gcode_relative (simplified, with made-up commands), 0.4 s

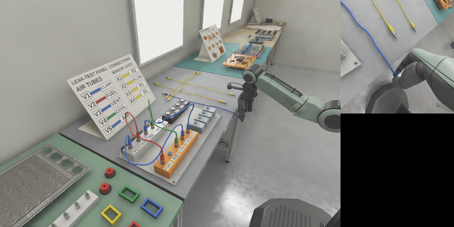R 499 -95 836, -19 31 -93, 26 -90 -36, 0, tips 19 45 148, 22 71 150, 8 53 77, -13 51 68. Base. Camera 373 808 1410, 45 -70 -55, -85 -53 -2

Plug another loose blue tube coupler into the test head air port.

G91 G1 X-3.5 Y0.6 Z17.8 A0.0 B-5.3 C5.8 S0.0
